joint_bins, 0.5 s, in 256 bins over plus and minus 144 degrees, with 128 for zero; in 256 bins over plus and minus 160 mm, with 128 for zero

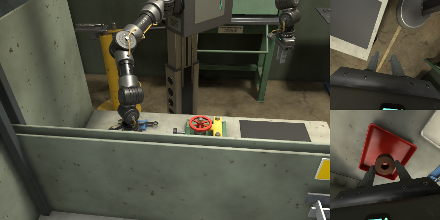R joints 73 66 -113 55 -54 15 -2, 423 -693 98, 0 0 -100, -100 5 0, 55. L joints 116 10 -126 98 -56 21 -126, 537 118 329, 0 0 -100, -85 53 0, 33. Torso joints 905. Camera 1296 -1086 1019, -67 44 -60, 57 82 -4

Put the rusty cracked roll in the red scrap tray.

121 124 128 121 133 131 128 104 128 128 128 128 128 128 128 77 128
